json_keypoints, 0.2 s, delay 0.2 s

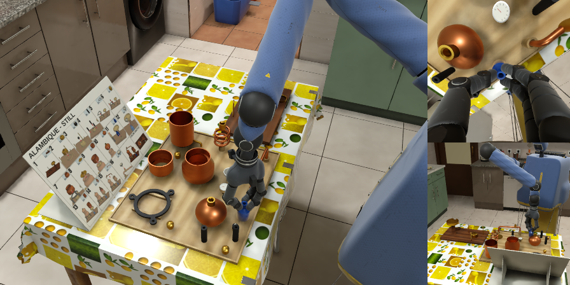R 470 163 79, 0 0 -100, -34 -94 0, 5, tips 0 -14 176, 15 14 178, -15 13 178. Base. Camera -27 792 1046, 52 -53 -67, -71 -71 0
{"arm": {"points": [470.7, 163.5, 199.1, 474.5, 175.2, 79.0, 466.0, 151.7, 79.1], "thumb": [0.0, -13.9, 176.2], "index": [15.2, 13.9, 177.9], "middle": [-15.2, 13.3, 177.6]}, "base": [0.0, 0.0, 0.000]}

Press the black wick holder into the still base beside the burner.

{"arm": {"points": [491.1, 156.3, 201.5, 494.1, 165.6, 81.5, 487.3, 146.8, 81.6], "thumb": [0.0, -4.9, 172.2], "index": [15.2, 5.9, 174.9], "middle": [-15.2, 6.3, 174.6]}}
